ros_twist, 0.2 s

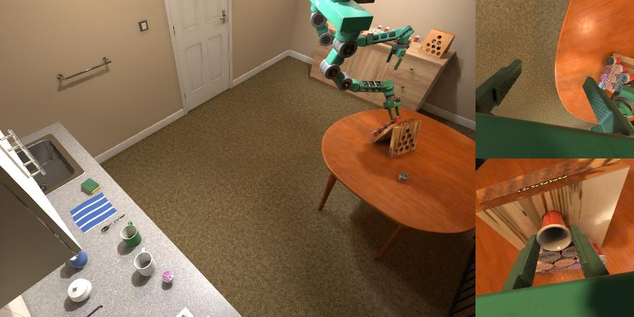R 478 -398 40, 17 -72 -67, -97 -23 0, 50. L 568 -8 255, 0 0 -100, 0 -100 0, 104. Base. Camera -886 -1790 1301, 9 67 -73, 99 -14 0

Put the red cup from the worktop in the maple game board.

right_twist: {linear: {x: 0.002, y: -0.004, z: -0.013}, angular: {x: -0.25, y: -0.06, z: 0.00}}
right_gripper: {position: 0.048}
left_twist: {linear: {x: 0.000, y: 0.000, z: 0.000}, angular: {x: 0.00, y: 0.00, z: 0.00}}
left_gripper: {position: 0.104}
cmd_vel: {linear: {x: 0.000, y: 0.000}, angular: {z: 0.00}}
